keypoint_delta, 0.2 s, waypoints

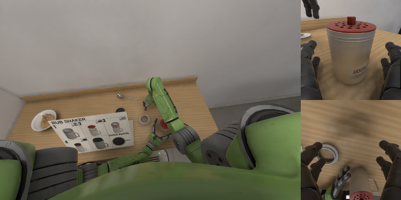R 19 690 356, -1 100 3, 94 0 35, 109, tips 18 -63 147, 18 62 147, -18 62 147, -18 -62 147. L 100 752 206, 59 9 80, 80 0 -60, 126, tips 19 74 147, 18 -74 147, -18 -74 147, -18 74 147. Base. Head -8 60. Camera 803, 0 87 50, 100 0 0

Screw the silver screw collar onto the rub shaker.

R449510462514501463490499529t500500500i500501500m500501500r500499500 L500501499t500500500i500500500m500501500r500500500 B500501500 E501499
